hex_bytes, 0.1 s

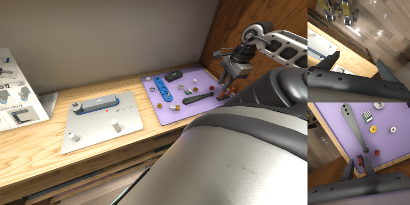R 320 326 382, -1 100 0, -9 0 100, 29. L -404 81 -92, 0 100 0, -74 0 -67, 110. Base. Head -42 50. Camera 434, 0 77 64, 100 0 0

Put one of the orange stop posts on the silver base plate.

7BA7FE855800800800BC1800800800800800800000800800800800800
